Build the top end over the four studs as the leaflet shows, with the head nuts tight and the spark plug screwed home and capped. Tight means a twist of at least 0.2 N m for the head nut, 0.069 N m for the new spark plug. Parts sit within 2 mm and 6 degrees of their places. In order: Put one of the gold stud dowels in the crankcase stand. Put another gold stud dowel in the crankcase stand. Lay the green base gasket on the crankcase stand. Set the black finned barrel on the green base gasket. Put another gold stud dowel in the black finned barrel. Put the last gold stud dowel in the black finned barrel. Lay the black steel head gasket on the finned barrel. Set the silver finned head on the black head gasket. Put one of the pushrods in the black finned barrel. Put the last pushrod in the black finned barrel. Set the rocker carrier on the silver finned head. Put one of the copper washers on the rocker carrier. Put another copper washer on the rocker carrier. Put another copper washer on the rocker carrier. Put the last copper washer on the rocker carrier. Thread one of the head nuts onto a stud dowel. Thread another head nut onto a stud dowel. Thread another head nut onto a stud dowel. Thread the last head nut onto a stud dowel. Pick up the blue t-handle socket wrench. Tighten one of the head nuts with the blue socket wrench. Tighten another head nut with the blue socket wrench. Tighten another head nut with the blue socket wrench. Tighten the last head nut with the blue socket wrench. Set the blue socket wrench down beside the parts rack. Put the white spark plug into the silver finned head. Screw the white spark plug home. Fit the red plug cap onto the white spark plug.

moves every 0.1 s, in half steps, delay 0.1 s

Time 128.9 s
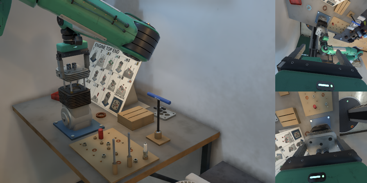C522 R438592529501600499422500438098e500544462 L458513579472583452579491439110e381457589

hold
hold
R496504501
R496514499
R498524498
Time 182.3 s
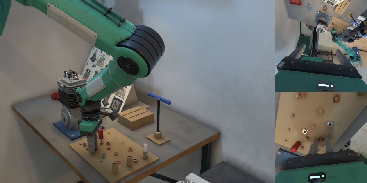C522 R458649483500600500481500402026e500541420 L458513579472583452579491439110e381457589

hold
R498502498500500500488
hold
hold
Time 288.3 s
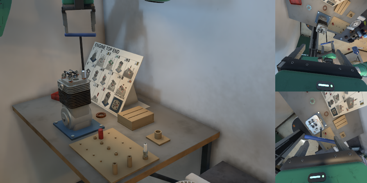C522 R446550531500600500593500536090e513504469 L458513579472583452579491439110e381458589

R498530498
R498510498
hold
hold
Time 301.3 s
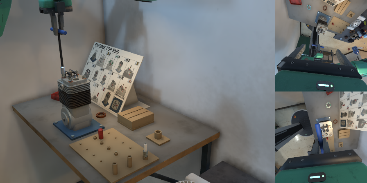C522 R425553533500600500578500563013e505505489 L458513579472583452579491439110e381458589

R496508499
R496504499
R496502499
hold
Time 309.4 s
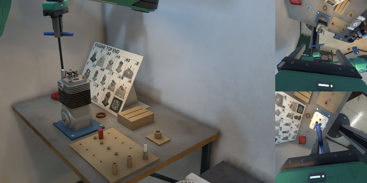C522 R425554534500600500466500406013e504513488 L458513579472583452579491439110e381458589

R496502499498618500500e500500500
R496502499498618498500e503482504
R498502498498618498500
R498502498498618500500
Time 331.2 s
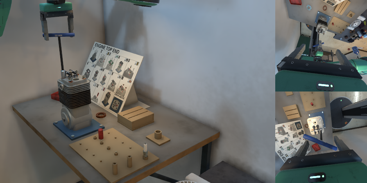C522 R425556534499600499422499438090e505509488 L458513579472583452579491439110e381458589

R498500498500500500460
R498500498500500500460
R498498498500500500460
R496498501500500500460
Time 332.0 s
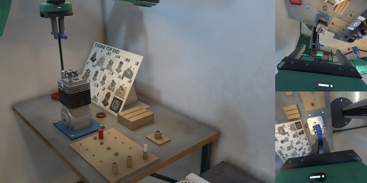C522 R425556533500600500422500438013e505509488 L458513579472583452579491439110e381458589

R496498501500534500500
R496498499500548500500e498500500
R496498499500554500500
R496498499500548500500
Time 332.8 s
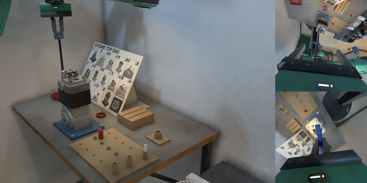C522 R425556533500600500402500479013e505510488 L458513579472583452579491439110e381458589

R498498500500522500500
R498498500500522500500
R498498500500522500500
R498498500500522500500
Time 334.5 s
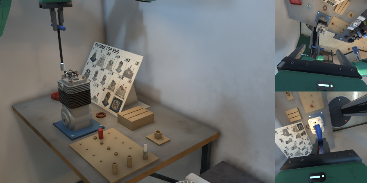C522 R425548533500600499424500435013e505505489 L458513579472583452579491439110e381457589

R513496480500386500500
R517496475500388500500
R518498471500388500500e513488466
R518498471500386498500
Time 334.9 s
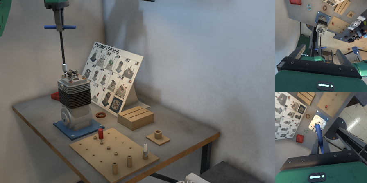C522 R429548528500600499499499400013e508504484 L458513579472583452579491439110e381458589

R516496473500386498500
R513498478498386500500
R510500482498386500500
R505504489500386500500
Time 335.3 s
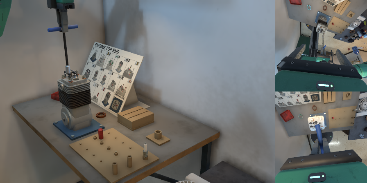C522 R433548523501600499581499442013e511502476 L458513579472583452579491439110e381458589

R501508494500394500500
R497508496500434500500
R496508499500476500500
R496504499
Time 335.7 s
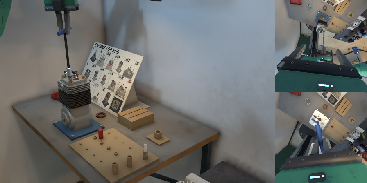C522 R433550522501600500599499489013e511503474 L458513579472583452579491439110e381458589

hold
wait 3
R498498500
R498502500
R498506502
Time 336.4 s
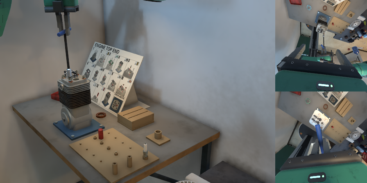C522 R433551522501600500599499489013e511504474 L458513579472583452579491439110e381458589

R498508502
R498508500
R498510498
R498510500e501500496
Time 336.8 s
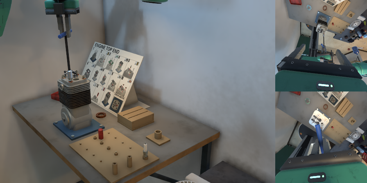C522 R434553522501600500599499489013e511505474 L458513579472583452579491439110e381458589

R496506501
R496502499
R496498501
R498498500
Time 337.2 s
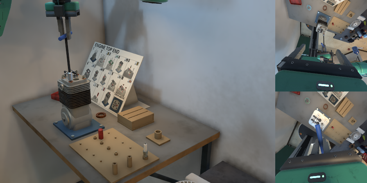C522 R434554522501600500599499489013e511505474 L458513578472583452579491439110e381458589

hold
hold
hold
hold
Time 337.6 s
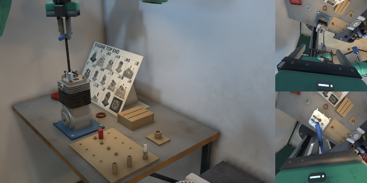C522 R434554522501600500599499489013e511505473 L458513579472583452579491439110e381458589

R496498499500508498500
R496498501500546498500
R498496500500588500500
R500496500502608500500
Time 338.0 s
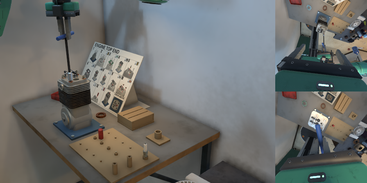C522 R434554522501600499594499466013e511505474 L458513579472583452579491439110e381458589

R498498500502612500500
R498498500502612498500
R498498500502612498500
R500498500502612500500
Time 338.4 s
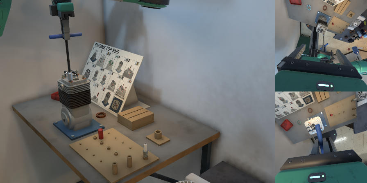C522 R434554522501600499538499407013e511508473 L458513578472583452579491439110e381458589

R500498500502612500500e501508492
R498498498502612500500
R498498498500612498500
R496498499500610500500
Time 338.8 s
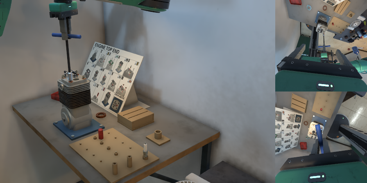C522 R435554522500600499456499410013e511511472 L458513579472583452579491439110e381458589

R496498499500612500500
R496498499502612500500e501508494
R496498499502612500500
R496498499502612500500
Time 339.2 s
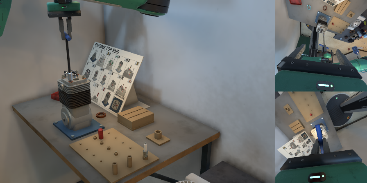C522 R435555522499600500404499473013e511513471 L458513579472583452579491439110e381458589

R496498501502612500500
R496498501502612500500
R496498501502612500500e498508498
R496496501502612500500e504480499
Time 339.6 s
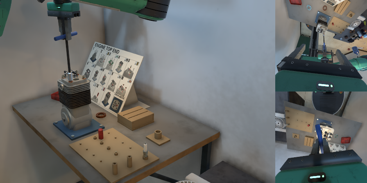C522 R434555521499600500416499554013e510516471 L458513579472583452579491439110e381458589

R496496501502612500500e504478501 L496498499
R496498501502612498500
R496498501502604498514
R498498500502566498509
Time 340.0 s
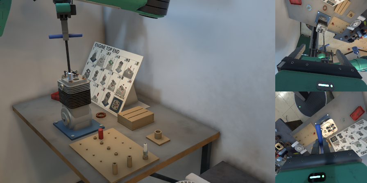C522 R434555521500600500484500599015e510515472 L458513579472583452579491439110e381458589

hold
R496500499
R496500499500500500500
hold
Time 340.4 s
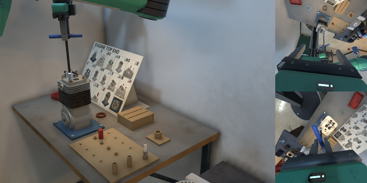C522 R434555522501600501503499600022e510516472 L458513578472583452579491439110e381458589

hold
R496474501500450500540
R496452503498400500540
R496462503498382498540
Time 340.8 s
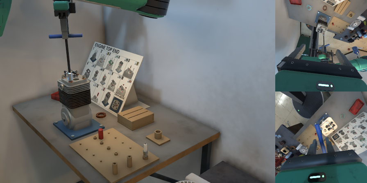C522 R434550522500600501467499594053e510512473 L458513578472583452579491439110e381458589

R496486501500382498537e503480504
R498498498500382500500e501488496
R498498498500382500500
R498500498500382498500
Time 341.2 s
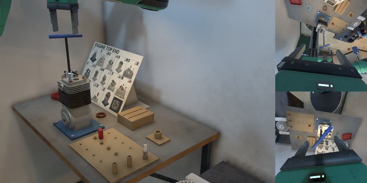C522 R434548522500600500410500544090e511509473 L458513579472583452579491439110e381457589

R498500498500380498500
R496498501498380498500
R496496501498382498500
R496498499500382500500
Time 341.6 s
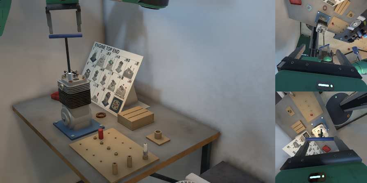C522 R434548522501600500409500458090e511508473 L458513579472583452579491439110e381457589

R496498499500382500500
R498498498500382500500e502488498
R498498500500382500500
R496498501500380498500
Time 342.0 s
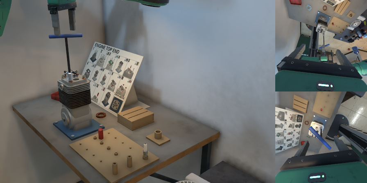C522 R434548522500600500476500403090e511507473 L458513578472583452579491439110e381458589

R496498499500380498500
R496500499500382500500
R498500500500382500500
R498498500500382498500
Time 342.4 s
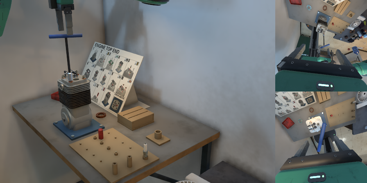C522 R434548522500600500560500420090e511506473 L458513579472583452579491439110e381458589

R498498500500382498500
R496498499500382500500
R496498499500382500500e500490498
R496498501500380500500
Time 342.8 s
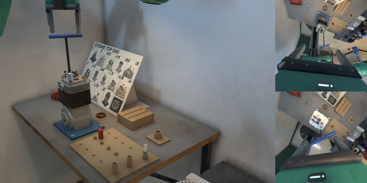C522 R434548522500600500600500497090e511505473 L458513579472583452579491439110e381458589

R496502501500388500500
R498522498500432500500
R498538498500476500500
R498528500
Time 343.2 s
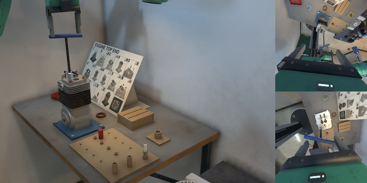C522 R434552522500600501582500557090e512505473 L458513579472583452579491439110e381458589

R496510501
hold
hold
hold
hold
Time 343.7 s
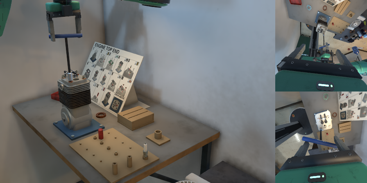C522 R434554522500600501582500558090e511507472 L458513579472583452579491439110e381458589

R498498500500550500460
R498498498500600500460
R496500499500616500460
R496500499500618500460
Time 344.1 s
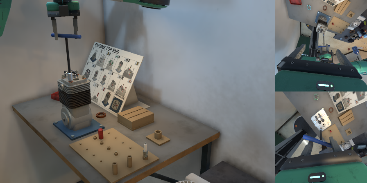C522 R434554522500600501599500514050e511508472 L458513579472583452579491439110e381458589

R496500499500620500490
R496498501500618500484e498506500
R496500501500618500500
R498500500500620500500
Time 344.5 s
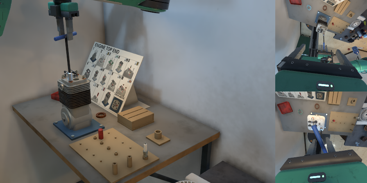C522 R434554522500600500573500432023e511511472 L458513578472583452579491439110e381457589

R496500499500620500500
R496498499500618500500
R496498499500618500500
R496498501500618500500
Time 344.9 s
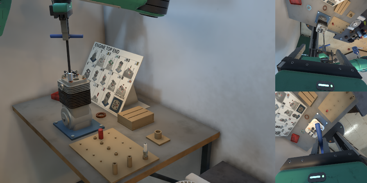C522 R434555522500600500493500400013e510514472 L458513579472583452579491439110e381457589

R496498501500618500500e502496500
R498498500500620500500e506478499
R498498500502620500500
R498498498502618500500
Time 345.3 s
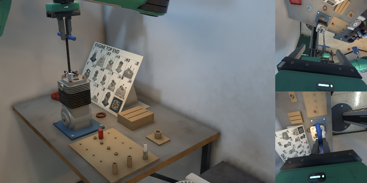C522 R434555522500600499418500443013e510513472 L458513579472583452579491439110e381458589

R496498499502618500500
R496498501502620500500e498510498
R496498501502618500500e502494498
R496498501502618500500e506480497
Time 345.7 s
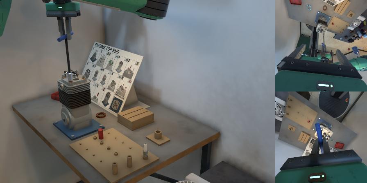C522 R434555522500600499404500528013e510516472 L458513578472583452579491439110e381458589

R498498500502620500500
R498498500502620500500
R498498500502618498500e498512498
R498498500502610498514
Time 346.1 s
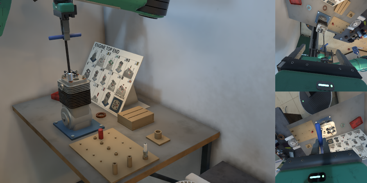C522 R434555522500600499462500592013e510515472 L458513579472583452579491439110e381458589

R498498500502570498509
hold
hold
hold
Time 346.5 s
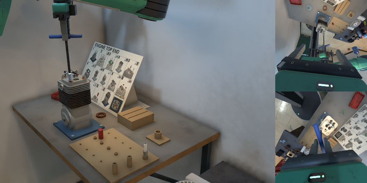C522 R434555522500600500503500600022e510516472 L458513579472583452579491439110e381457589

hold
R496500501500500500500
R496486501500474500540
R498462498500426500540
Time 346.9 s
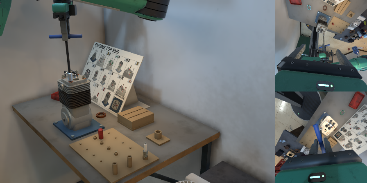C522 R434554522500600500495500600036e510516472 L458513579472583452579491439110e381457589

R498458498500392500540e513438504
R496478499500382498533e511442505
R496494499500382498500e504470501
R496498499498382500500
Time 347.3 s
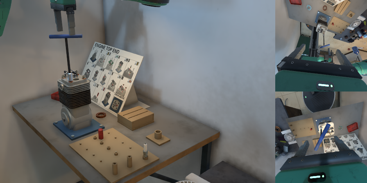C522 R434549522501600501430500571091e511507473 L458513579472583452579491439110e381458589

R498498498498382500500
R498498498500382500500
R496498501500382500500
R494498501500380498500
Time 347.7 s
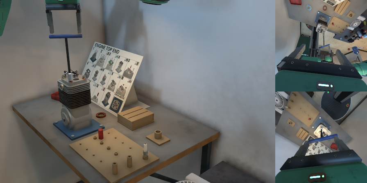C522 R435549522500600500400500490091e512505473 L458513579472583452579491439110e381457589

R496498499500380498500
R496498499500382500500e503490495
R498500500500382500500
R498498500500382498500
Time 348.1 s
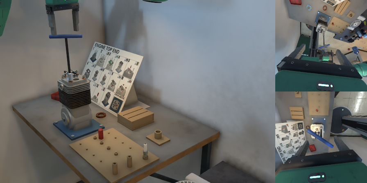C522 R434549522500600500445500416091e512504473 L458513579472583452579491439110e381457589

R496498499500382498500
R496498499500382500500
R496498501500380500500
R496498501500380498500
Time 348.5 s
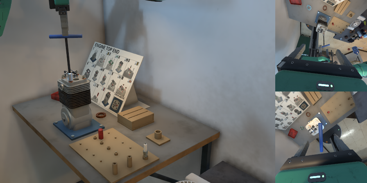C522 R434549522500600500531500405091e512503473 L458513579472583452579491439110e381458589

R496498499500382498500e500490502
R496498499500382500500
R496498501500382500500
R496500501500382500500
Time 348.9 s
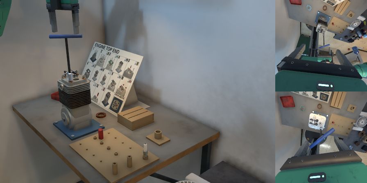C522 R434548522500600500593500465091e512502473 L458513579472583452579491439110e381458589

R498500500500382500500
R498500498500382500500
R496512499500408498500
R498534500500454498500
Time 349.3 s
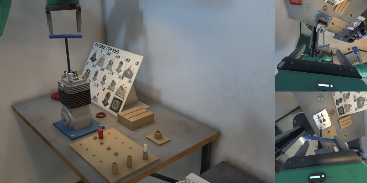C522 R434549522500600501588500548091e512502473 L458513579472583452579491439110e381458589

R498538500
R498520498
hold
hold
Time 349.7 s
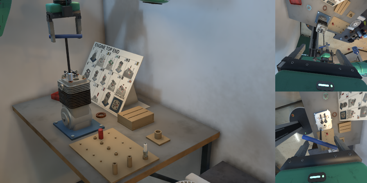C522 R434555522501600500581499558091e512505472 L458513579472583452579491439110e381458589

hold
R496498501500550500460e500498500
R496498501500600500460
R498498500500618500460
R498500498502618500460
